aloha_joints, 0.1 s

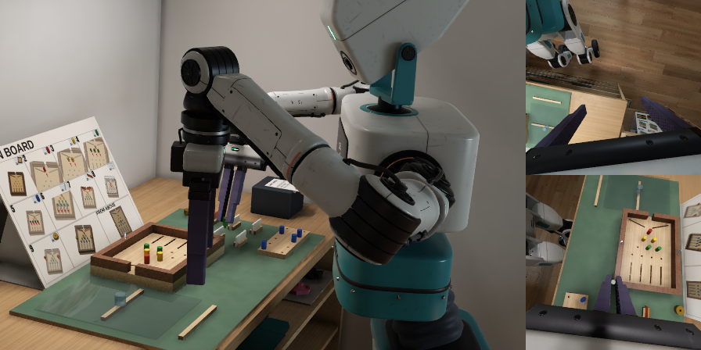R joints 91 96 -93 118 -74 73 -50, 357 -364 101, 13 36 -92, 94 -35 -1, 10. L joints 122 72 -90 110 -69 115 -137, 359 361 289, 0 0 -100, 0 100 0, 128. Torso joints 330. Base. Camera 280 1494 733, 0 -96 -27, -100 -2 7
[2.127, 1.256, -1.568, 1.918, -1.205, 2.002, -2.397, 1.00, 1.581, 1.669, -1.628, 2.055, -1.291, 1.276, -0.879, 0.08, 0.330, 0.000, 0.000, 0.000]

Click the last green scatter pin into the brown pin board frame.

[2.126, 1.256, -1.568, 1.917, -1.205, 2.002, -2.398, 1.00, 1.566, 1.501, -1.611, 1.998, -1.318, 1.238, -0.766, 0.00, 0.330, 0.000, 0.000, 0.000]
